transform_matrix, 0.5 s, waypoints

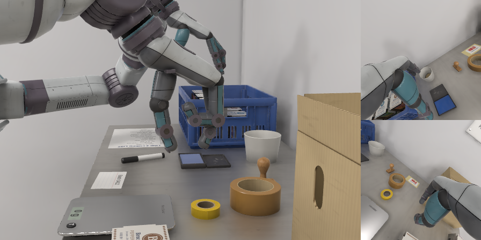R 680 -377 205, 1 0 -100, 99 15 1, 20, tips 21 27 153, 23 82 155, 8 54 93. L 753 133 278, 0 0 -100, -100 0 0, 119, tips 21 13 152, 30 -130 154, 6 -130 154. Camera 611 -990 361, 9 98 -20, 100 -9 -1
right matrix: -0.149 0.989 0.011 0.680 0.989 0.149 -0.001 -0.377 -0.002 0.011 -1.000 0.205; gripper: 0.020; thumb: 0.021 0.027 0.153; index: 0.023 0.082 0.155; middle: 0.008 0.054 0.093
left matrix: 0.001 -1.000 0.000 0.753 -1.000 -0.001 0.001 0.133 -0.001 0.000 -1.000 0.278; gripper: 0.119; thumb: 0.021 0.013 0.152; index: 0.030 -0.130 0.154; middle: 0.006 -0.130 0.154

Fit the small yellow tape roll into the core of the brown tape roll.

right matrix: -0.155 0.988 0.020 0.707 0.988 0.155 0.006 -0.299 0.003 0.021 -1.000 0.165; gripper: 0.003; thumb: 0.022 0.040 0.152; index: 0.025 0.069 0.154; middle: 0.008 0.054 0.092
left matrix: 0.001 -1.000 -0.001 0.753 -1.000 -0.001 0.000 0.133 0.000 0.001 -1.000 0.278
